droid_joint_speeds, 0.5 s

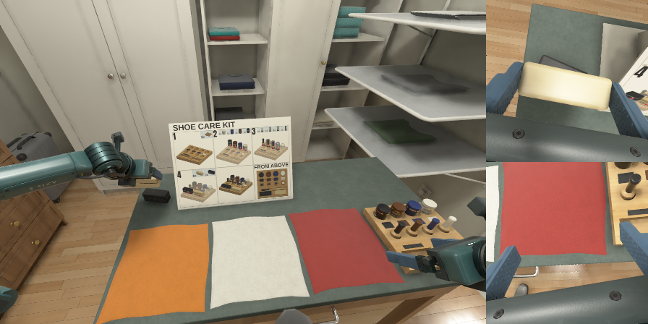R joints 54 86 -73 129 -120 41 -154, 422 -293 1015, 55 27 -79, 45 -89 0, 110. L joints 62 73 -78 100 -132 52 -124, 538 433 986, 58 15 -80, 25 -97 0, 91. Torso joints 497. Base. Head 12 38. Camera 114 18 1437, 77 16 -62, 21 -98 0

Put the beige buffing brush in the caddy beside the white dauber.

[0.00, 0.00, 0.00, 0.00, 0.00, 0.00, 0.00, 0.00, -0.15, 0.09, -0.02, 0.75, -0.42, 0.39, 0.64, 0.22, 0.000, 0.000, 0.000, 0.000, 0.00, 0.00]
